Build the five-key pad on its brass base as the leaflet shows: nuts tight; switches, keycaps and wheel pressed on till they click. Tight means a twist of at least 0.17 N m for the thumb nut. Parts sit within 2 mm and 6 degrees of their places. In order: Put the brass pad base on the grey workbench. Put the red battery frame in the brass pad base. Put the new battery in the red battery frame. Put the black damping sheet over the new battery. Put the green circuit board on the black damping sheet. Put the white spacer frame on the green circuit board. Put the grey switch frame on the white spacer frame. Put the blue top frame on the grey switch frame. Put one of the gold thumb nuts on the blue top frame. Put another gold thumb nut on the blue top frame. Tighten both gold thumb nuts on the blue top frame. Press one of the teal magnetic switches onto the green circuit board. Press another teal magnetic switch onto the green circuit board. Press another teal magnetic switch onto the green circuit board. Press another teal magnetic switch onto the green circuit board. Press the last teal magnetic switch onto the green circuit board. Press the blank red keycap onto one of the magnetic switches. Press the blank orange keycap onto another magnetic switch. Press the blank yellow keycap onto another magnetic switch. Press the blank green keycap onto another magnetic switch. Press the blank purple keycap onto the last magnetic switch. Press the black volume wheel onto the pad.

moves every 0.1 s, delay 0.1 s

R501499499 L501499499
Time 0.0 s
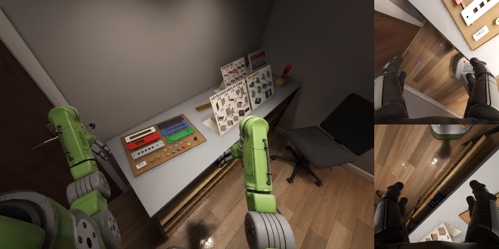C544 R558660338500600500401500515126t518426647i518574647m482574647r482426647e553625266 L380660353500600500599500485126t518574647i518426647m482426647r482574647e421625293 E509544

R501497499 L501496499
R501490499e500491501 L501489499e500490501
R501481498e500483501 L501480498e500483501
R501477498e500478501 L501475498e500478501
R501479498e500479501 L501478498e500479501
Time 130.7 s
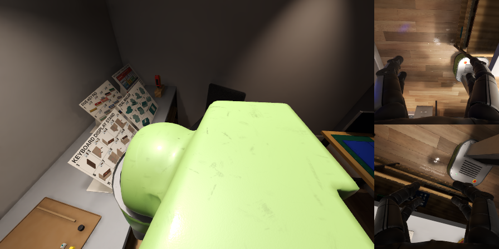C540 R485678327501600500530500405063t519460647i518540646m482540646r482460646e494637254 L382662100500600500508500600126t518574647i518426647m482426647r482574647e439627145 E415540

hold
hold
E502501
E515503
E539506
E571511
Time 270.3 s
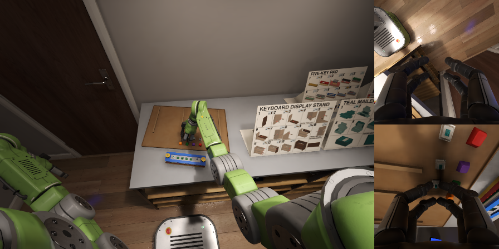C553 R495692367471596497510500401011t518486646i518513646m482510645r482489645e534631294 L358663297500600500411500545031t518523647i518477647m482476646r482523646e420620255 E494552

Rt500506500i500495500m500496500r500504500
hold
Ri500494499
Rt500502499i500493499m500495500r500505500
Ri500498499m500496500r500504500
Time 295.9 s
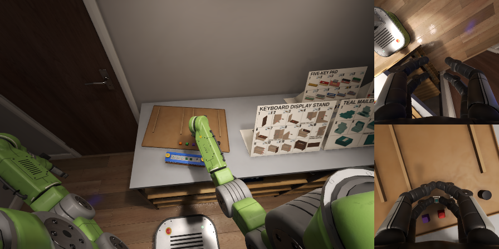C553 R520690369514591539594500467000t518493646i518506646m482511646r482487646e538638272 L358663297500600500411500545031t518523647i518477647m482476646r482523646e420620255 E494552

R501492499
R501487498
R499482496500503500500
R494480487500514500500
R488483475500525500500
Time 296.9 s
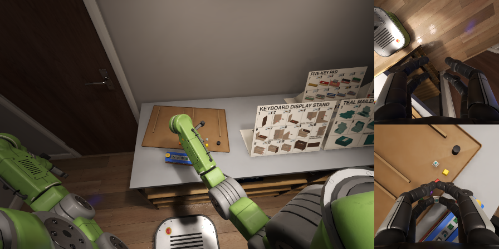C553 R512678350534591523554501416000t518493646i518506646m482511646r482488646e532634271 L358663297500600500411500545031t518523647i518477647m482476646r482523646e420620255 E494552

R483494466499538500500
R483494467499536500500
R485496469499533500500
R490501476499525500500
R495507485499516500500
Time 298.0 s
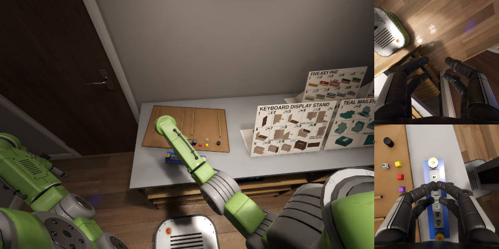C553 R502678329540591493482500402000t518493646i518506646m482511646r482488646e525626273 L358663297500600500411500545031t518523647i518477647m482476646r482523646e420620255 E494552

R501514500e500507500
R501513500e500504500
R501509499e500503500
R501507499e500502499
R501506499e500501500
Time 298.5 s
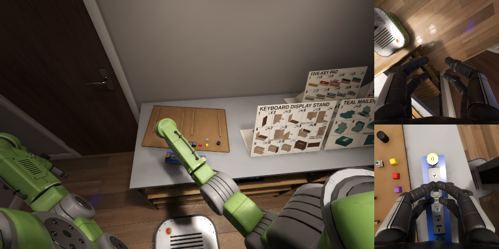C553 R502683329540591492482500402000t518493646i518506646m482511646r482488646e525628274 L358663297500600500411500545031t518523647i518477647m482476646r482523646e420620255 E494552

R501504499
Rt500504498
hold
hold
hold
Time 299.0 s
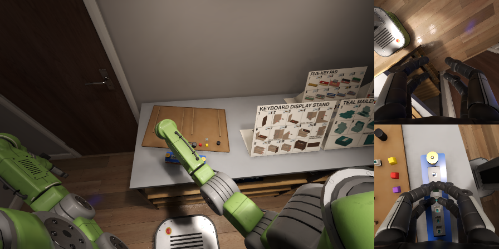C552 R502684330540591493482500402000t518494646i518505646m482508645r482491644e525628274 L358663298500600500411500545031t518523647i518477647m482476646r482523646e420620255 E494552

Rt500506497i500492496m500495498r500505498
R502502499t500510496i500486493m500489496r500511496
R502503499t500511495i500485492m500488495r500512495
Ri500484492m500487494r500513495e500498500
R501503499t501511494
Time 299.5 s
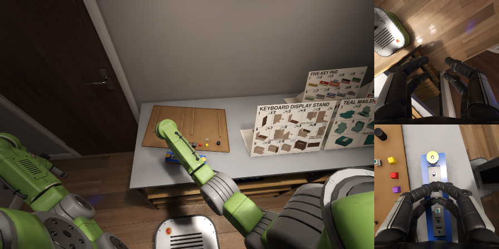C553 R502685330540591493482500402000t518495646i518503645m482507644r482493644e525629274 L358663298500600500411500545031t518523647i518477647m482476646r482523646e420620255 E494552

Rt501508496i500489495m500491496r500508497
Rt501504498i500494498m500496499r500502500
Rt500505498
Rm500496499
R502504498
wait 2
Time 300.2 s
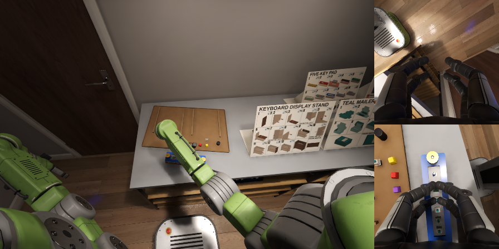C552 R502685330539592493482500402000t518493647i518505646m482508645r482492644e525628274 L358664298500600500411500545031t518523647i518477647m482476646r482523646e420620256 E494552

R502502499
R502499499
R502496499t500506497i500492496m500495498r500505498
R502495499t500507496i500490495m500493497r500506497
R501496499t500508497i500490495r500506498
R501497499t500509496i500489494m500492496r500507497
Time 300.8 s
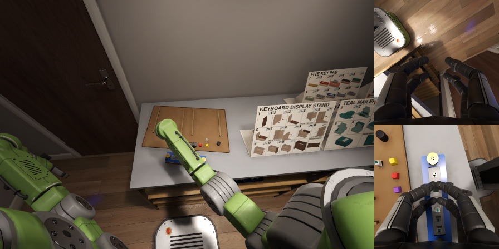C553 R502684329540591492482500402000t518493646i518505646m482508645r482492644e525627273 L358664297500600500411500545031t518523647i518477647m482476646r482523646e420620255 E494552

Rt500510496i500488494m500491496r500508497
Rt500510495i500486493m500490496r500510496
Rm500490496
Rt500505496i500492495m500497498r500505497
Rt500495499i500504499m500506501r500494501
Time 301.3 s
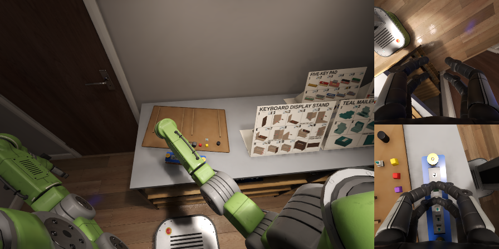C553 R502683329540591493482500402000t518494646i518505646m482505644r482494644e525627274 L358664297500600500411500545031t518523647i518477647m482476646r482523646e420620255 E494552

Rt500489500i500512500m500512502r500488502
Rt500489501i500513501m500514503r500487503
hold
Ri500505501m500505501r500496501
Rm500501500
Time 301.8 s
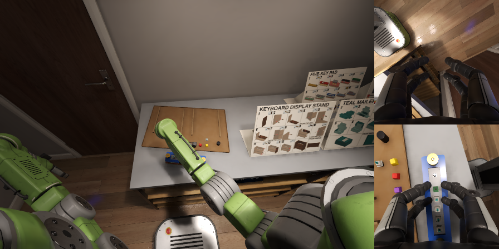C553 R502684329540591493482500402019t518482647i518517646m482518646r482482646e525627273 L358664297500600500411500545031t518523647i518477647m482476646r482523646e420620255 E494552

hold
R501497499
R501494499
R501490499
R501487499
R501491499
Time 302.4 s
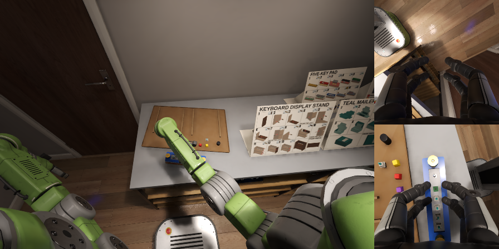C553 R502681329540591493482500402020t518482647i518518646m482518646r482482646e525626273 L358664297500600500411500545031t518523647i518477647m482476646r482523646e420620255 E494552

hold
hold
R507500507501509504500
R514500516503518508500
R519500524505525512500
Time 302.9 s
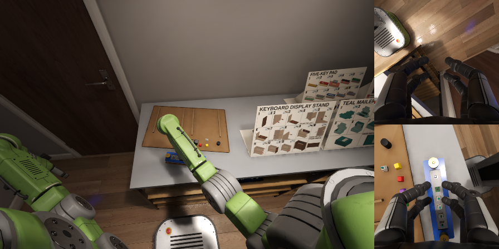C553 R504679332536593490473500404020t518482647i518518646m482518646r482482646e526625274 L358664297500600500411500545031t518523647i518477647m482476646r482523646e421620255 E494552

R523501528507530514500
R525501529509532514500
R525501529510533512500
R525501529512533511500
R524501528514533510500
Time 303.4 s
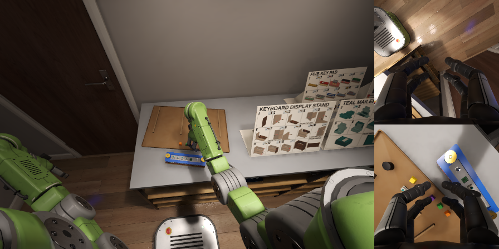C553 R514680347507599493425500434020t518482647i518518646m482518646r482482646e534633280 L358664297500600500411500545031t518523647i518477647m482476646r482523646e420620255 E494552

R524502528516533508500
R523502528516533506500
R522502527516532504500
R520503525515529502500
R514508517512521501500
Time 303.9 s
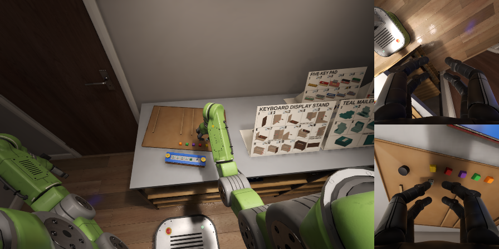C553 R526682364498598520401500490020t518482647i518518646m482518646r482482646e541642279 L358664297500600500411500545031t518523647i518477647m482476646r482523646e420620255 E494552

R508512510508513500500
R504509504504506499500
hold
hold
hold
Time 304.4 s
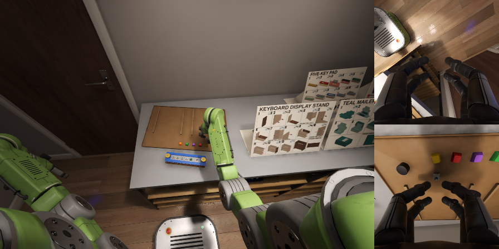C553 R530685368502596529400500507020t518482647i518518646m482518646r482482646e542645276 L358664297500600500411500545031t518523647i518477647m482476646r482523646e420620255 E494552

R501507500500501500500
R501514500
R501514500
R501511499
R500509499
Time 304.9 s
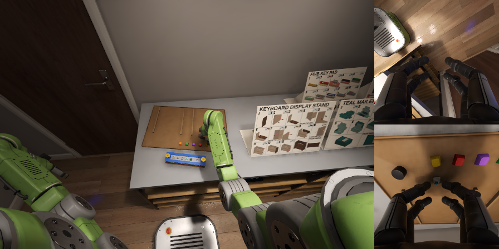C553 R530691369503596529400500508020t518482647i518518646m482518646r482482646e542646276 L358664297500600500411500545031t518523647i518477647m482476646r482523646e420620255 E494552

R501507499
R501504499
hold
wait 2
R501501499t500501500i500499500r500501500
R501499499t500510497i500487496m500487496r500513496
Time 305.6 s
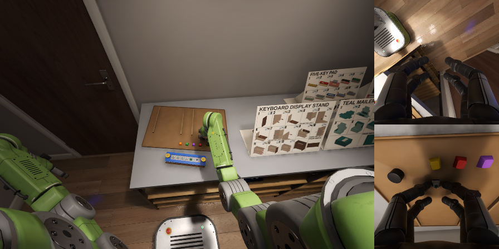C553 R529693369503596529400500508020t518482647i518518646m482518646r482482646e542646276 L358664297500600500411500545031t518523647i518477647m482476646r482523646e420620255 E494552

Rt500518492i500475489m500475489r500525489
Rt500522489i500470484m500469484r500531484
Rt500514494i500481491m500484492r500517492
Rt500507498i500490497m500495499r500506499
Rt500500501i500500501m500504503r500496503
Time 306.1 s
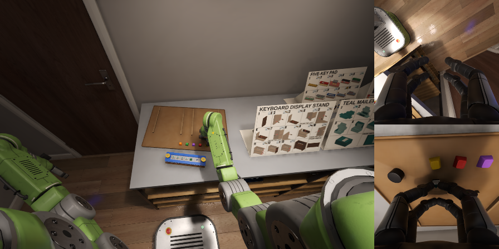C553 R529693369503596529400500508005t518489644i518510644m482505642r482495642e542646276 L358664297500600500411500545031t518523647i518477647m482476646r482523646e420620255 E494552

Rt500499501i500501501m500506503r500495503
hold
Rt500502500i500498500m500501501r500499501
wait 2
Rt500503499i500497499
hold
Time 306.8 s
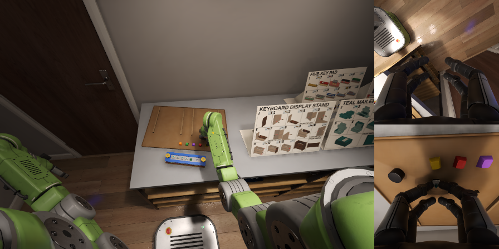C553 R529692369503596529400500508007t518488646i518511645m482509645r482491645e542646276 L358664297500600500411500545031t518523647i518477647m482476646r482523646e420620255 E494552

Rt500504499i500496499m500499499r500501499
Ri500495499m500498499r500502499
R501499499m500497499
R501498499
R501496499m500500501
R501495500t500503499i500496499r500499501
R501496500r500499500
hold
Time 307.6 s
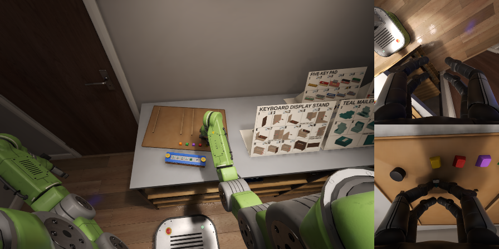C553 R529691369503596529400500508007t518488646i518511646m482508645r482492645e542646276 L358664297500600500411500545031t518523647i518477647m482476646r482523646e420620255 E494552

R501499499i500496498
hold
hold
R501496499
R500492499
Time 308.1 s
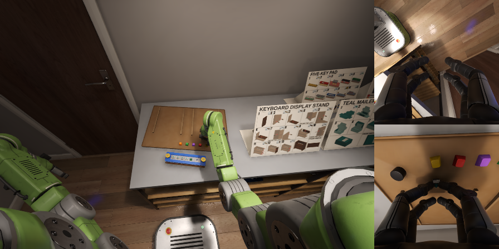C553 R530691368503596529400500508007t518488646i518511646m482508645r482491645e542646276 L358664297500600500411500545031t518523647i518477647m482476646r482523646e420620255 E494552

R499486497500498500500
R497482493500494500500
R490483484500482500500
R482487474500470501500
R477490468500464501500
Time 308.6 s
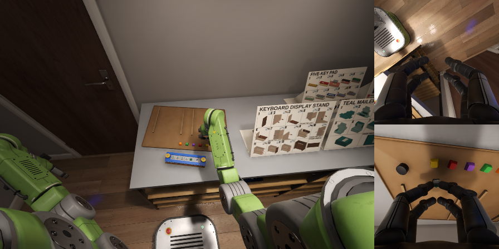C553 R526683363497596529401500489007t518488646i518511646m482508645r482491645e542645274 L358664297500600500411500545031t518523647i518477647m482476646r482523646e420620255 E494552

R476492466500463500500
R476493466499462500500i500495498m500499499r500501500
R476493467499461500500t500504498i500494498r500502500
R476493467499461500500t500505498m500498499r500503499
R476494467499461501500
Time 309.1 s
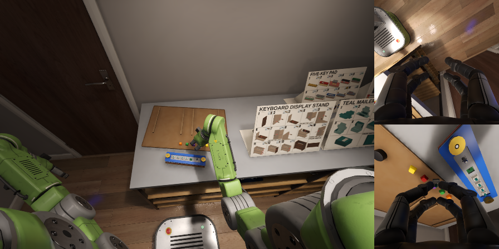C553 R512679346479596520432501427007t518488646i518511646m482507645r482492645e543647264 L358664297500600500411500545031t518523647i518477647m482476646r482523646e420620255 E494552

R476494468499463501500
R478495470500466500500r500501500
R484501477500474500500
R490507485499483501500
R496506493499492501500t500503499m500499500
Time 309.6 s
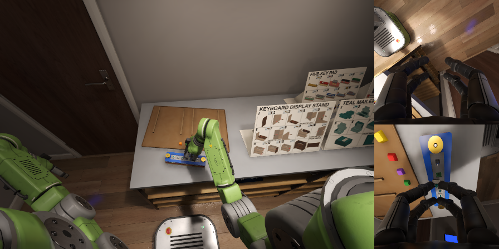C553 R501678331472596505484501401007t518489646i518511646m482507645r482493645e543645260 L358664298500600500411500545031t518523647i518477647m482476646r482523646e420620255 E494552

Ri500495498m500501500r500499500
hold
hold
R501507499
R500514499500499500500
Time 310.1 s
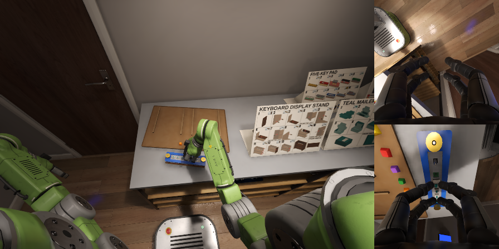C553 R500679330471596503488500401007t518488646i518511646m482508645r482492645e542645259 L358664297500600500411500545031t518523647i518477647m482476646r482523646e420620255 E494552

R500513499
R501509500
R501507500
R501506499
R501504499i500497499r500501500
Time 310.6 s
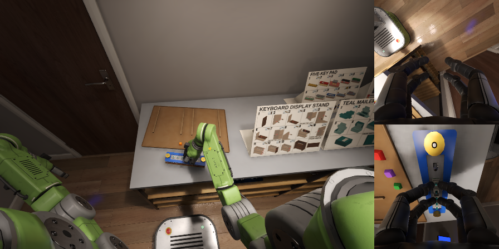C553 R500685330471596503489500401004t518490646i518509645m482508645r482492645e543647258 L358664297500600500411500545031t518523647i518477647m482476646r482523646e420620255 E494552

hold
hold
R501501499m500499500
hold
hold
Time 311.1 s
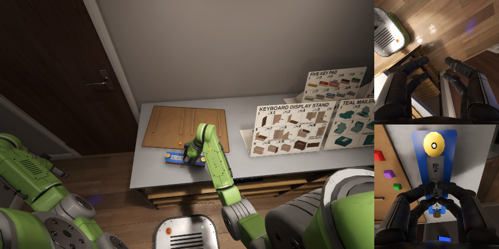C553 R500686330471596503489500401002t518491645i518508645m482508645r482492645e543647258 L358664298500600500411500545031t518523647i518477647m482476646r482523646e420620255 E494552

Rt500505499i500493498m500494498r500505498
R501502499t500508497i500488495m500489495r500511495
Rt500509496i500486494m500488494r500513494
R501503499t500509496i500486494m500489495
Rt500511495i500483492m500486493r500514493
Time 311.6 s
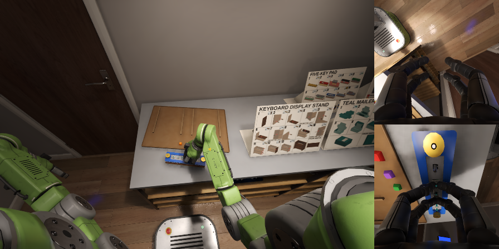C552 R500686330471596503489500401000t518493645i518506644m482504643r482496644e543647258 L358664298500600500411500545031t518523647i518477647m482476646r482523646e420620255 E494552

R501505499t500509496i500487494m500489495r500511495
Rt500505498i500493497m500495498r500505498
Rt500502500i500496499m500498500r500502500
R500506499i500495499
hold
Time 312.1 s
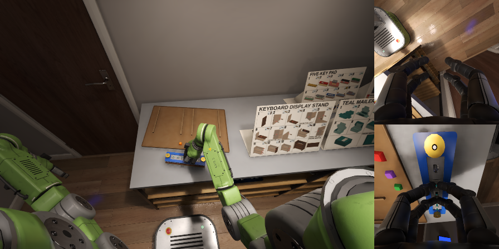C552 R500686330471596504489500401001t518491645i518508644m482506645r482494645e543647259 L358664298500600500411500545031t518523647i518477647m482476646r482523646e420620256 E494552

Rr500504498
Rt500503499i500494499m500496498r500504498
Rt500503499i500493498r500505498
R500502499t500504499m500495498r500505498
R500499499i500491496m500493497r500507497
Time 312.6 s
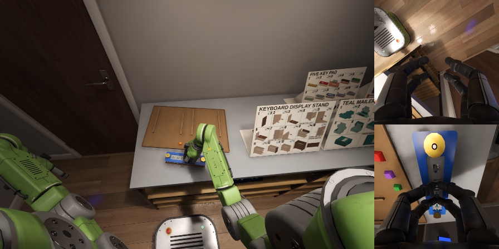C552 R500686330471596503489500401000t518493645i518508645m482506645r482494645e543647258 L358664298500600500411500545031t518523647i518477647m482476646r482523646e420620256 E494552

R501497499t500506498i500490496m500492497r500508496
R501495499t500507497i500488495m500491496r500509496
R500495499i500489496m500493497r500507497
Rt500504499i500493497m500496499r500503499
Ri500492496
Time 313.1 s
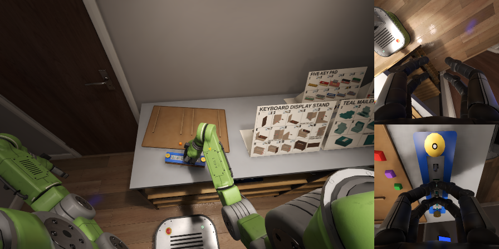C553 R500685330471596503489500401000t518493646i518508646m482505645r482495645e543647258 L358664297500600500411500545031t518523647i518477647m482476646r482523646e420620255 E494552

R500498499
Ri500494497
Rt500502498i500496498m500497498r500503498
Rt500496500i500503500m500503500r500497500
Rt500491501i500509501m500510501r500490501
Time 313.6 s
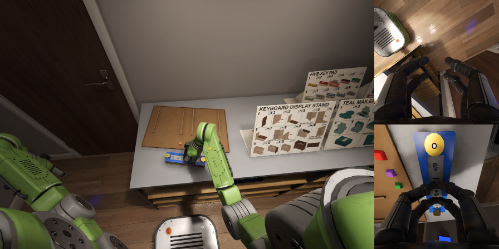C553 R500684330471596503489500401000t518493645i518507646m482506645r482493645e543647258 L358664298500600500411500545031t518523647i518477647m482476646r482523646e420620255 E494552

R500500499t500490501i500511501m500511501r500489501
Rt500491501i500510501m500509501r500491501
Ri500505500
Rt500499500
hold
R501498499
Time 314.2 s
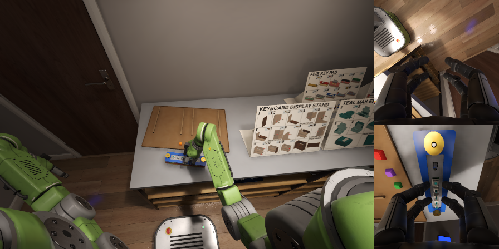C553 R500684330471596503489500401021t518481647i518518646m482518646r482482646e543647258 L358664297500600500411500545031t518523647i518477647m482476646r482523646e420620255 E494552

R501496499
R501492499
R501488499
R501489500
hold
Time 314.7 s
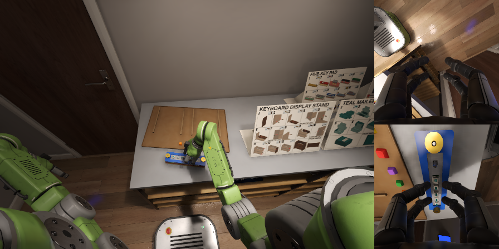C553 R500681330471596503489500401020t518482647i518518646m482518646r482482646e543646259 L358664297500600500411500545031t518523647i518477647m482476646r482523646e420620255 E494552

R501499499
hold
hold
R504500499499500494500m500499500r500501500
R508501498499500486500t500508497i500490496m500489496r500511496
R510502498498500479500t500503500i500498500m500498500r500502500
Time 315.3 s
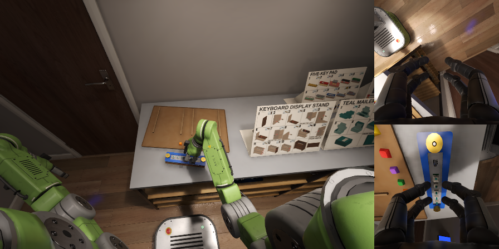C553 R501680330474597502489500401020t518482647i518518646m482518646r482482646e542645260 L358664297500600500411500545031t518523647i518477647m482476646r482523646e420620255 E494552

R512503498497500474500t500505499i500493498m500493498r500507498
R511502498497500476500t500512495i500483493m500483492r500517492
R509502498498500481500t500501500i500499500m500499500r500501500
R506501499499500488500t500496502i500505503m500506503r500494503
R504500499m500509504r500491504
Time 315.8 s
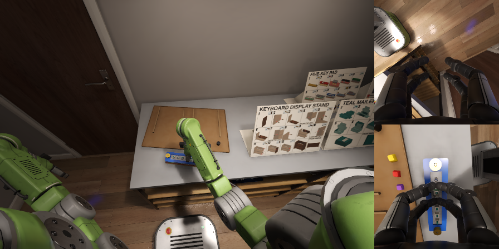C553 R507681329514599498489500401000t518492643i518506642m482506643r482494643e536638265 L358664297500600500411500545031t518523647i518477647m482476646r482523646e420620255 E494552

R502500499500500499500
hold
hold
hold
R501504499e500495500 Le500501500
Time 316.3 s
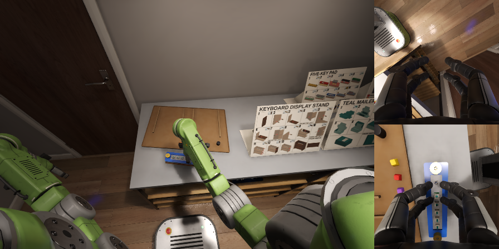C553 R508682329519598498489500401013t518485647i518514646m482515646r482485646e535637266 L358664297500600500411500545031t518523647i518477647m482476646r482523646e420620255 E494552

R501509499
R501510499500500500500
R501507499
R501503500
hold
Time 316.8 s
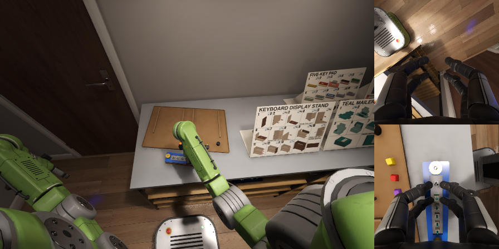C553 R508686329519598498489500401013t518485647i518514646m482514646r482486646e535638265 L358665298500600500411500545031t518523647i518477647m482476646r482523646e420621255 E494552

hold
hold
R501500499
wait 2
Rt500503500i500498500m500498501r500501501
Rt500502500m500498500r500501500
Rt500505498i500493498m500494498r500506498
Rt500505498i500492497m500494497r500506497
Rm500494498r500506498
